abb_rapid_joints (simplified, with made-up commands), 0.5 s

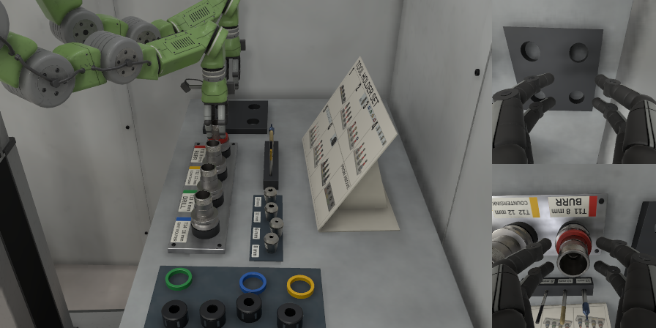R joints -51 38 33 16 33 -105 -3, 450 250 104, 0 0 -100, 6 100 0, 57, tips 19 -36 147, 18 37 146, -18 36 146, -18 -37 147. L joints 39 18 37 47 134 129 1, 486 523 118, 0 0 -100, 6 100 0, 52, tips 18 34 147, 18 -34 147, -18 -34 146, -18 35 147. Torso joints 828. Base. Camera 532 -1004 812, 0 83 -55, 100 -1 -3
T_ROB_R: MoveAbsJ [-50.5,37.6,33.3,15.9,32.8,-104.6,-3.3], v10, fine, tool0;
T_ROB_R: g_MoveTo 57.2;
T_ROB_R: Set_thumb [18.5,-36.4,146.7];
T_ROB_R: Set_index [18.4,36.7,146.3];
T_ROB_R: Set_middle [-18.4,36.3,146.3];
T_ROB_R: Set_ring [-18.4,-37.4,146.5];
T_ROB_L: MoveAbsJ [38.8,18.2,37.4,47.3,133.6,129.1,1.2], v10, fine, tool0;
T_ROB_L: g_MoveTo 52.1;
T_ROB_L: Set_thumb [18.4,34.3,146.5];
T_ROB_L: Set_index [18.4,-33.8,146.8];
T_ROB_L: Set_middle [-18.4,-33.7,146.1];
T_ROB_L: Set_ring [-18.4,34.5,147.0];
Set_torso [828.0];
Set_base [0.0,0.0,0.0];

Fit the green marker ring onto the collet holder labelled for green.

T_ROB_R: MoveAbsJ [-50.3,36.9,49.4,16.7,46.5,-129.3,10.1], v300, fine, tool0;
T_ROB_R: g_MoveTo 57.8;
T_ROB_R: Set_thumb [18.3,-36.3,146.7];
T_ROB_R: Set_index [18.4,37.3,146.3];
T_ROB_R: Set_middle [-18.4,37.4,146.4];
T_ROB_R: Set_ring [-18.4,-36.6,146.1];
T_ROB_L: MoveAbsJ [38.8,18.6,36.3,48.2,133.4,129.4,1.0], v10, fine, tool0;
T_ROB_L: g_MoveTo 52.0;
T_ROB_L: Set_index [18.4,-34.3,146.1];
T_ROB_L: Set_middle [-18.4,-34.4,146.5];
T_ROB_L: Set_ring [-18.4,34.4,147.0];
Set_base [0.1,-0.1,0.0];
